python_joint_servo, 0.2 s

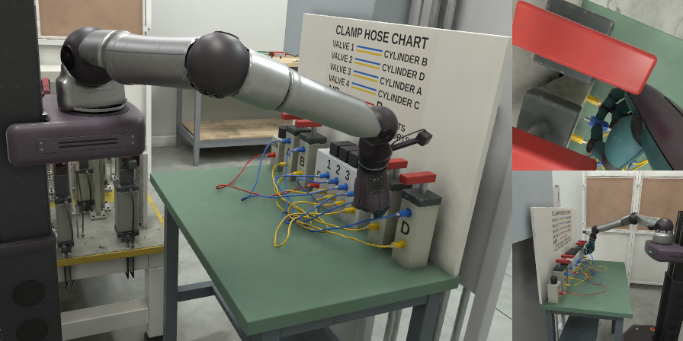R joints 70 85 68 68 123 -57 -82, 605 -274 978, 42 73 -53, -8 -55 -83, 0, tips 18 36 106, 19 58 108, 7 45 63, -11 42 56, -22 42 51. Torso joints 845. Base. Camera -162 -1027 1393, 49 81 -33, 86 -50 7
arm.servo_j([1.220, 1.482, 1.184, 1.193, 2.140, -0.990, -1.424])
arm.gripper.move(0.000)
arm.move_thumb(0.018, 0.036, 0.106)
arm.move_index(0.019, 0.058, 0.108)
arm.move_middle(0.007, 0.045, 0.063)
arm.move_ring(-0.011, 0.042, 0.056)
arm.move_little(-0.022, 0.042, 0.051)
torso.move(0.845)
base.move(0.000, 0.000, 0.000)

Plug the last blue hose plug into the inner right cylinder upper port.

arm.servo_j([1.193, 1.489, 1.187, 1.153, 2.144, -1.004, -1.430])
arm.move_thumb(0.022, 0.062, 0.087)
arm.move_index(0.024, 0.031, 0.088)
arm.move_ring(-0.011, 0.043, 0.056)
arm.move_little(-0.022, 0.041, 0.051)
